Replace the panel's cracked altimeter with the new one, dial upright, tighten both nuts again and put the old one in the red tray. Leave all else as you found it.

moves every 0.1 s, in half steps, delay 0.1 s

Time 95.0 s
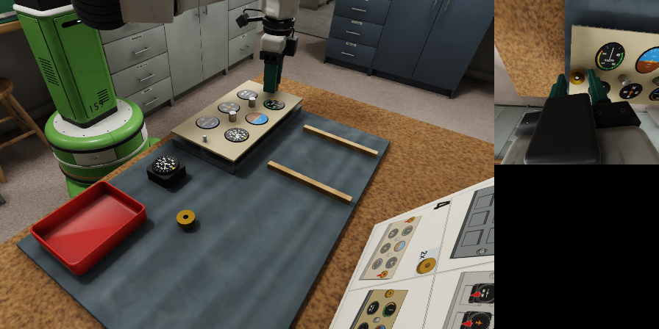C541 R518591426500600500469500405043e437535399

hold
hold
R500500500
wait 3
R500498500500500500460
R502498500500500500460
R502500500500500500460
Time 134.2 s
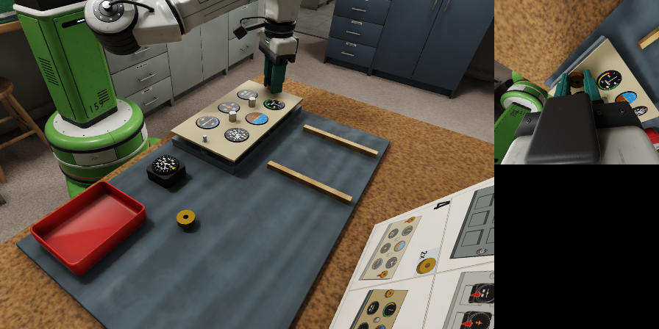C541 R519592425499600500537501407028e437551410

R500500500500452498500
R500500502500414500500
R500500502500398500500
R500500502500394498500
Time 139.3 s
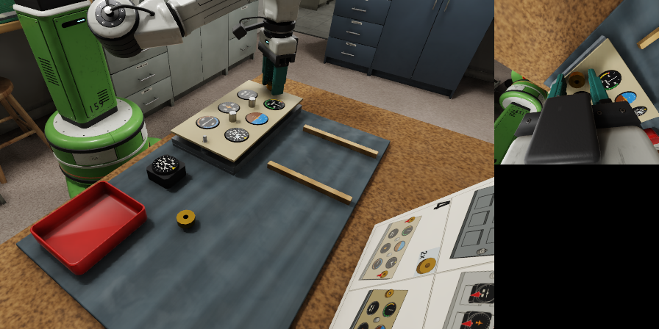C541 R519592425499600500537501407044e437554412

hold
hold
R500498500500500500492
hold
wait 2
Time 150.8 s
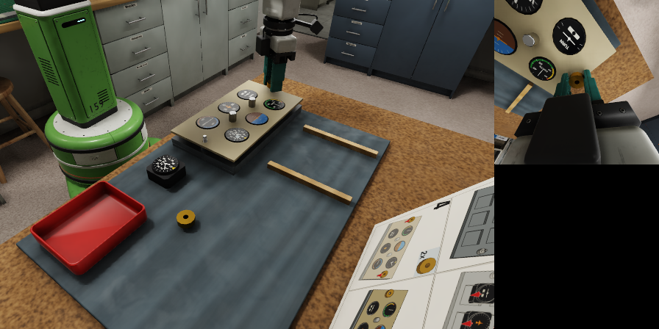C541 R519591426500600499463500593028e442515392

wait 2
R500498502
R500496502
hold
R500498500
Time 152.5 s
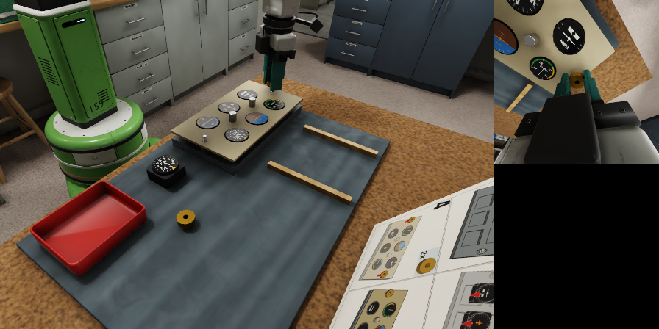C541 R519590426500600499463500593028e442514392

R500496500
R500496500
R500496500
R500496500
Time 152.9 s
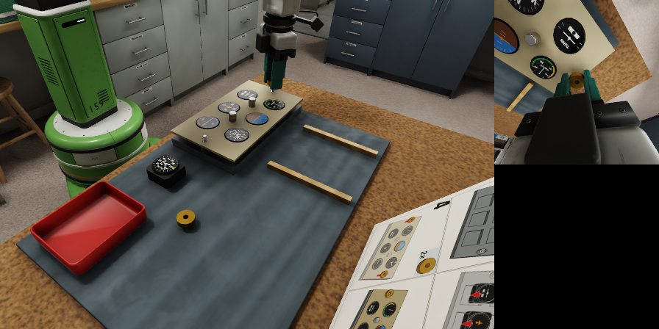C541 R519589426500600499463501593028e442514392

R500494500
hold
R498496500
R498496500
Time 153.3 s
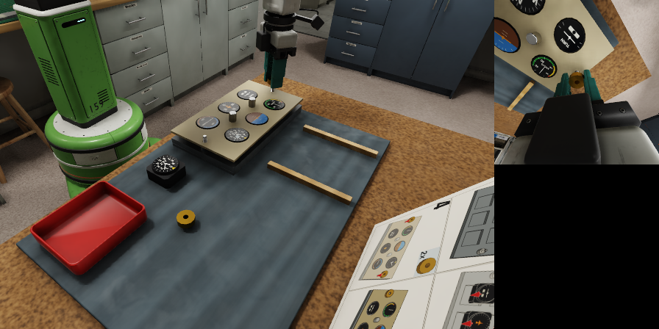C541 R519588426500600499463501593028e442513391

R500496500
R500496500
R500496500
R500496500
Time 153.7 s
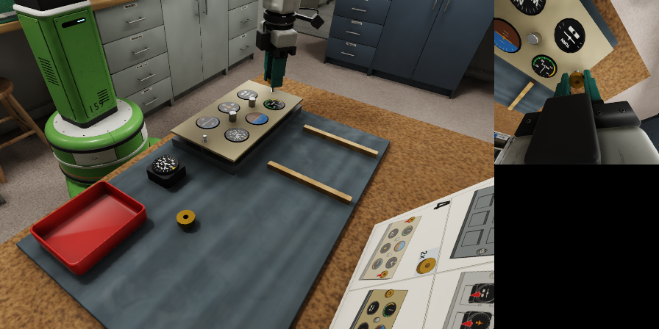C541 R519588426500600499463500593028e442513391

hold
hold
hold
R497486495500506500500
R492474488502514498500
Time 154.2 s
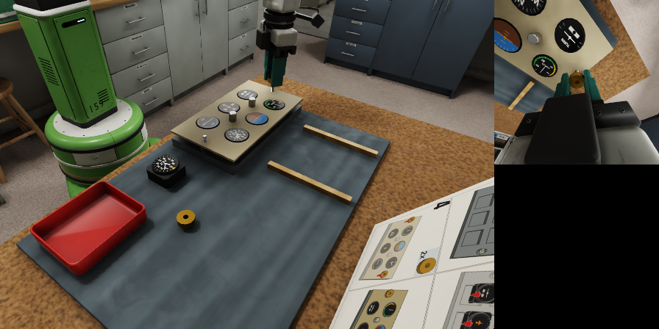C541 R519587426500600499463500593028e442513391

R489476474502524498500
R484488463500532500500
R483496458500536500500
R484498456500536500500
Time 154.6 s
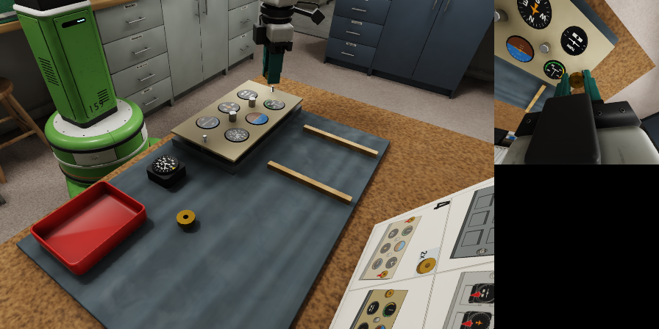C541 R517583420500600500478500598028e437511390

R482498454500536500500
R482500454500536500500
R482500454500536500500
R482498452498538500500
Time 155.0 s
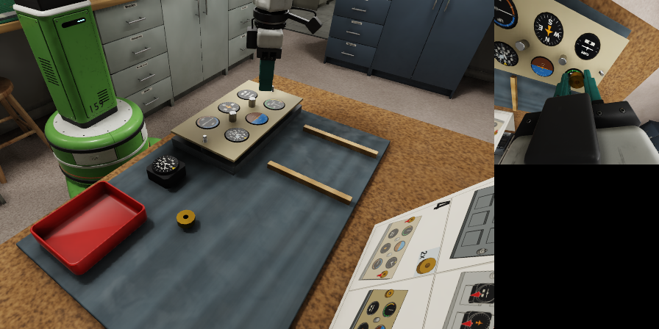C541 R513583411501600500506500600028e430512390

R482498452498538500500
R482500454500536500500
R484500454500536500500
R482498456500536500500
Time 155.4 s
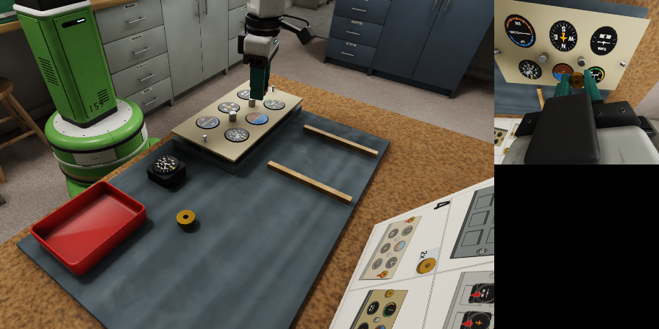C541 R509583400501600500533500594028e424513391

R482498456500536500500
R482500454500536500500
R484500454500536500500
R484500456500538500500e486498501
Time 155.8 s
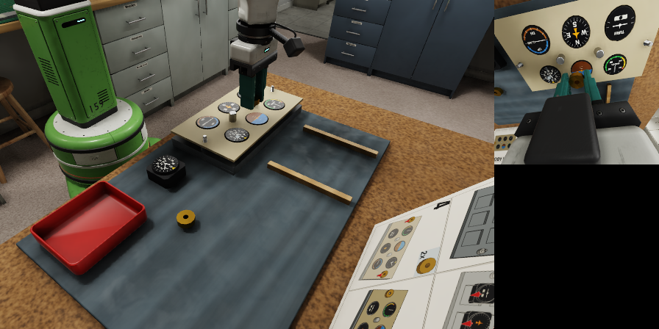C541 R506583390501600500557500582028e420515392

R482498454500538500500
R482498454498536500500
R482500456498536500500
R482500454500536502500
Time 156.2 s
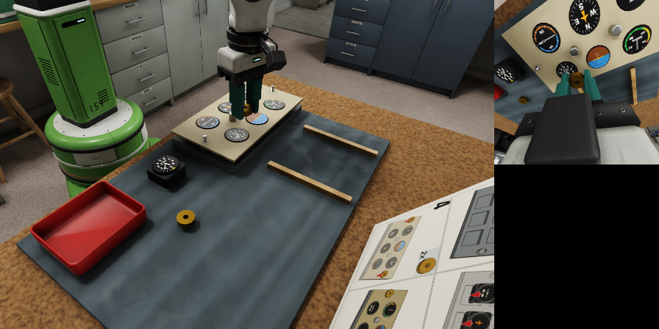C541 R502583381501600500578500563028e416515392

R482500452500536500500
R484500454500536500500
R482500456500538500500
R484498454500536500500
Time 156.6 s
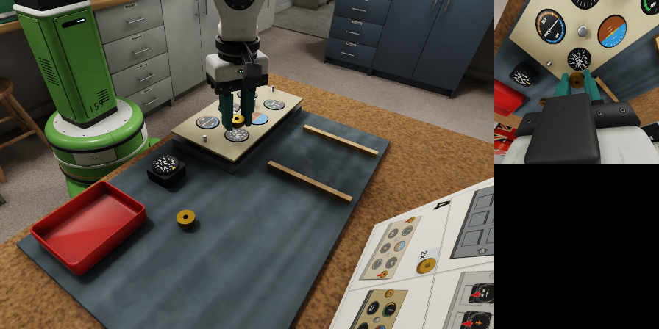C541 R498584370500600500592500540028e415516393

R484498452500536500500
R482500454500536500500e500496498
R482502454498536500500
R482506454498538500500
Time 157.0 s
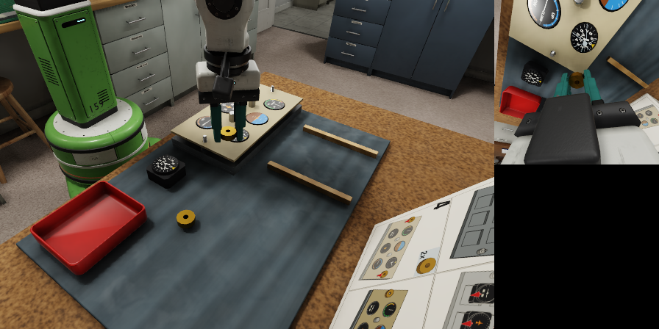C541 R494584361500600500599500513028e415516393

R484516452500538500500
R484526452500536500500
R486530453500536500500
R486532453498536500500
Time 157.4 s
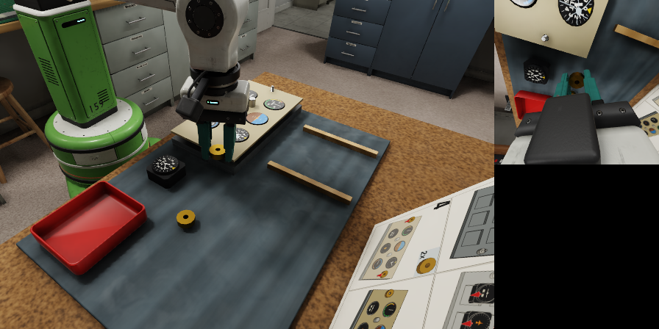C541 R490587350500600500599500485028e416518393

R487540459498534502500
R489548470500532502500
R493544482500526500500e517518505
R496534489498518500500e509512504
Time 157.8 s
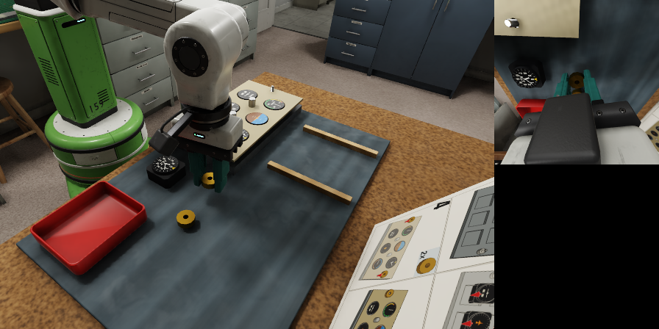C541 R488596342499600500592501461028e421523394

R499518496498510500500
hold
R498498500
hold
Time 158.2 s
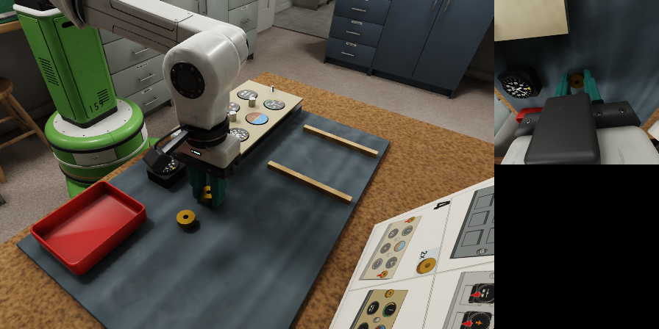C541 R487601340500600499588500452028e422525395

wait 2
R500500500
R500502500
hold
R500502500
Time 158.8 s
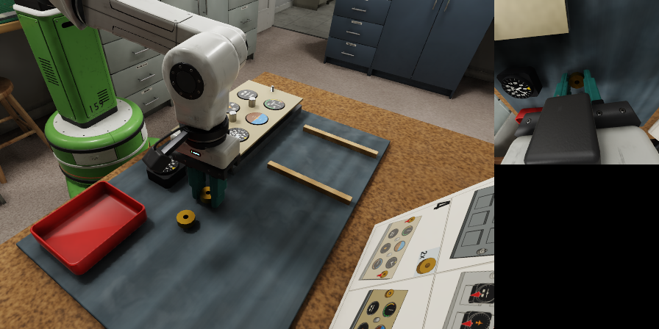C541 R487601340500600499588500452028e422525395

R500504500
R500504500
R500504500
hold
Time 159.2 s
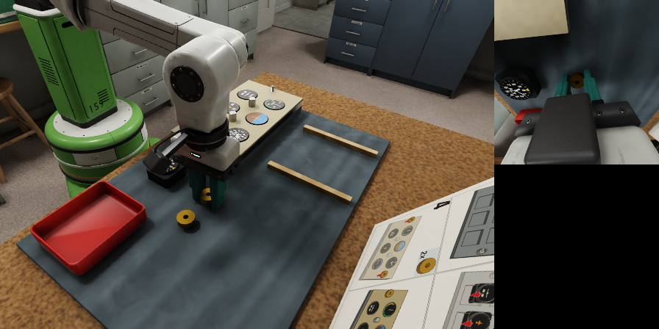C541 R487602340500600499588500453028e423525395

R500502502
R500504502
hold
R500498500
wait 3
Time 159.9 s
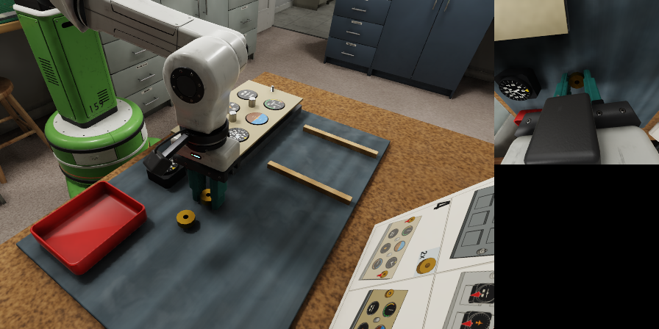C541 R487602340500600499588500453028e423526395

hold
hold
R500500502500500500516
hold
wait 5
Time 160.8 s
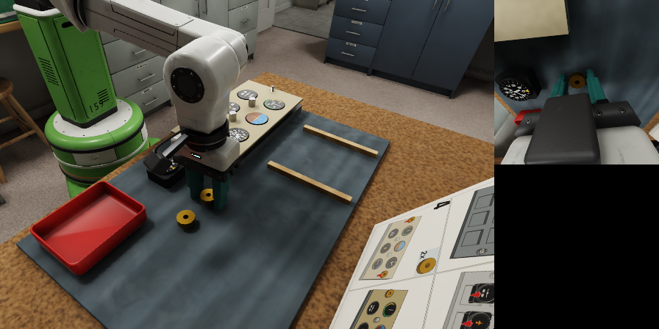C541 R487603340500600499588500453042e423526395

hold
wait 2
R498482500500500500540
R498464502500502500540
R501454508500510500540
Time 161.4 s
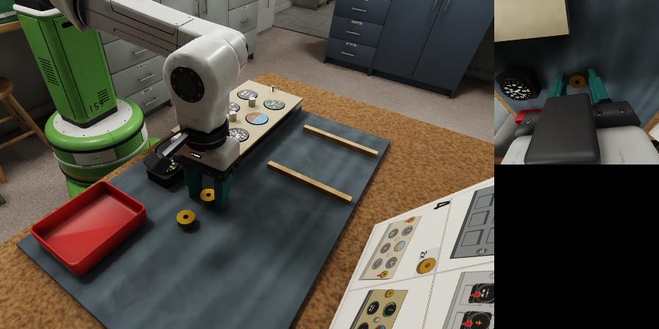C541 R487601340500600499588500453044e422525395

R505454519500520500540
R507460528500528500540
R508466532502534500539
R510470536502536498500
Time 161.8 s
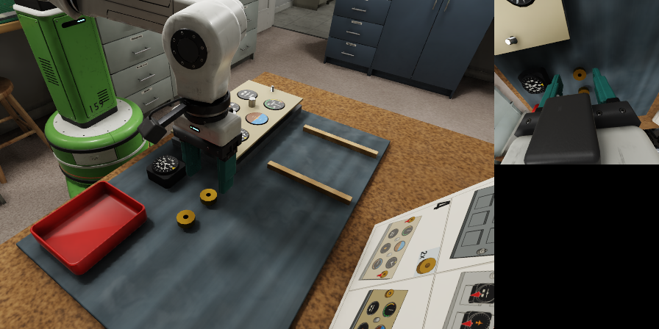C541 R488592344500600499581500441064e418523394

R508470536500536500500e484496501
R508472534500536500500
R510472536502536500500
R509482540502536500500
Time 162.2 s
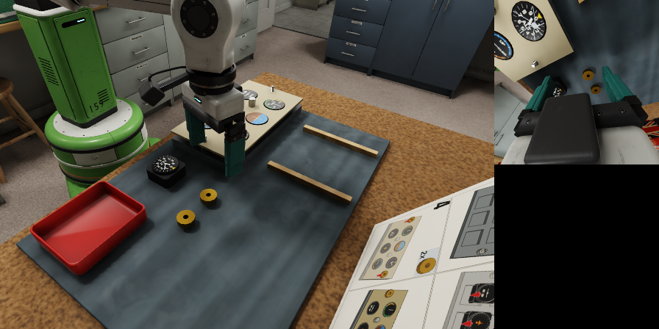C541 R489585351500600499562499422094e415523395

R510492545500536500500
R510500547500536500500
R510500547500536500500
R509500548502536500500e494518509
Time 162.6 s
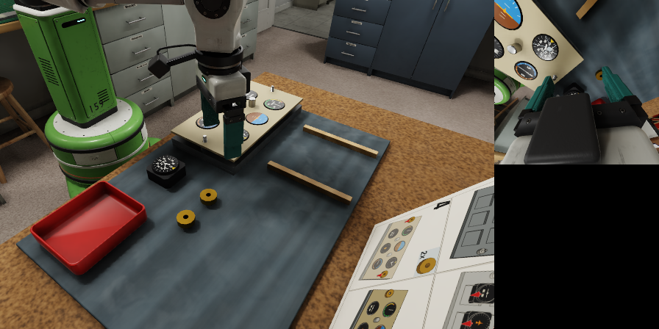C541 R492583361500600499539500408094e413526396

R509500548502538500500e496518509
R509502548500538500500e498522510
R511502549500536500500
R511502549500536500500
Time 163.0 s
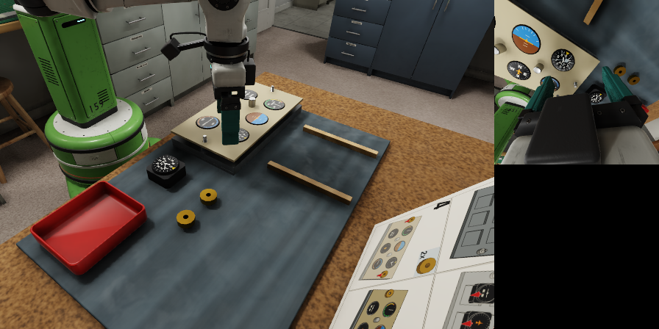C541 R494583371500600500512500401094e413531399

R511500549500536500500
R511500549500536500500e501508504
R511500549502536500500e501490496
R509500548502536500500e499486494
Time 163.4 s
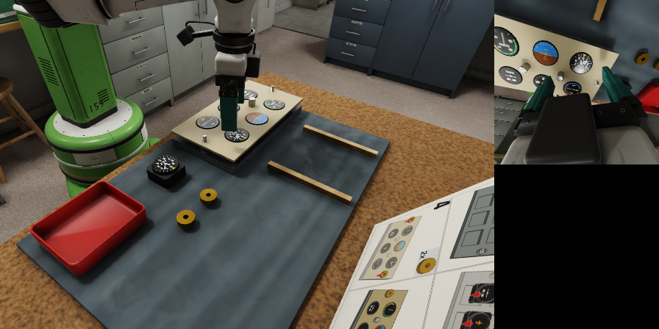C541 R496584382500600499485499401094e413535401

R511500549500536500500e501488494
R511500549500536500500e507498497
R512500547500536500500e509500498
R509502538500530500500e507496497
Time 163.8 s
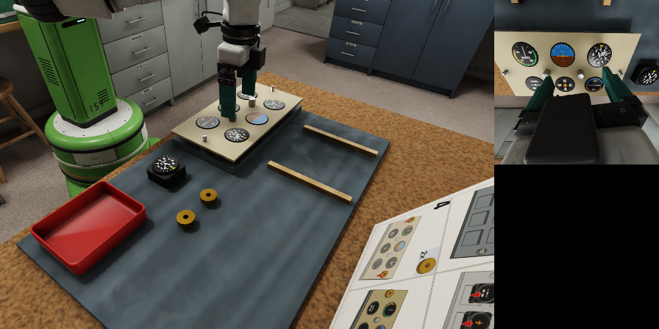C541 R499584392500600500459499409094e414533400

R507500526500520500500e505492495
R504498513502510500500e503494496
Re500498498
hold
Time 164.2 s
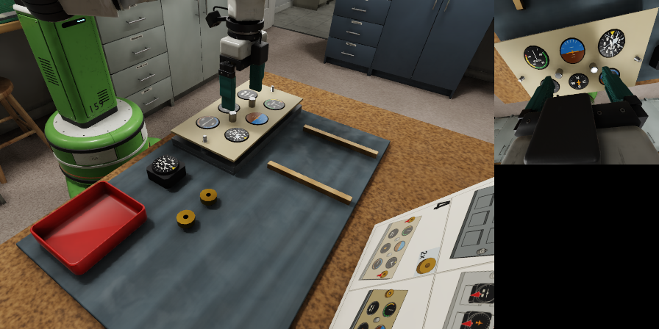C541 R500584398500600500445500417094e415532399

hold
hold
R500504502
R500508502
R500514500
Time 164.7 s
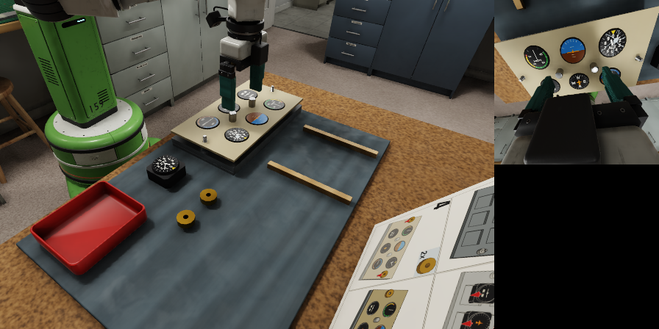C541 R500584399499600500445500417094e415532399

R500516500
R500514500
R500508500
R500504500
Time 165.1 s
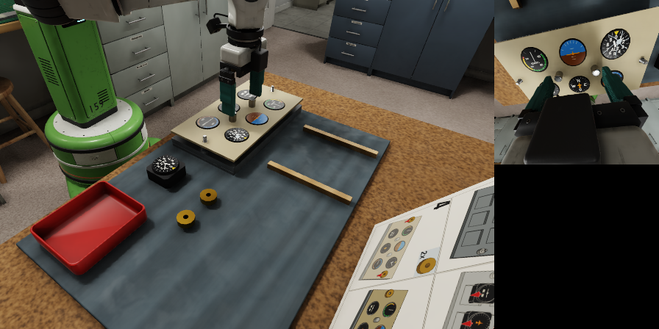C541 R500588398499600500445500417094e415534400

hold
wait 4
R500502500
R500506500
R500508500
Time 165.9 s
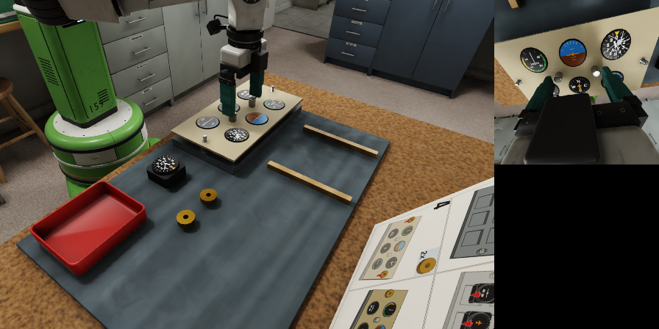C541 R500588398499600500445500417094e415534400

R500508500
R500508500
R500508500
R500508500
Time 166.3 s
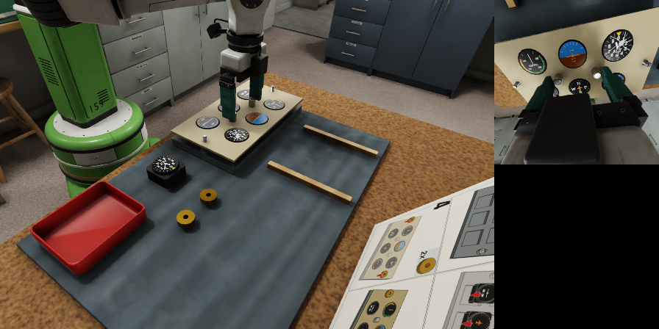C541 R500590398499600500445500417094e415535400

R500508502
R500508502
R500506500
R500504500
